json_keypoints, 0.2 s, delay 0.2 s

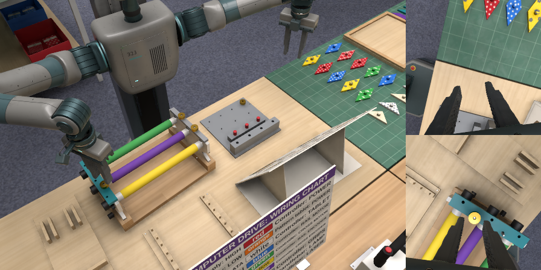R 557 -337 1060, 0 0 -100, -84 -54 0, 35. L 397 498 1060, 0 0 -100, 87 50 0, 45. Base. Camera 1224 -318 1902, -58 28 -76, 49 87 -6
{"right": {"points": [557.3, -337.0, 1179.9, 580.1, -322.0, 1059.8, 533.7, -352.0, 1060.0]}, "left": {"points": [397.5, 498.4, 1179.6, 425.5, 514.6, 1059.5, 368.8, 482.1, 1059.7]}, "base": [0.0, 0.0, 0.000]}

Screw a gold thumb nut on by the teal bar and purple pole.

{"right": {"points": [556.5, -332.6, 1190.6, 577.5, -315.4, 1070.5, 534.4, -349.9, 1070.8]}, "left": {"points": [397.4, 498.1, 1179.7, 425.4, 514.5, 1059.6, 368.8, 482.0, 1059.8]}}
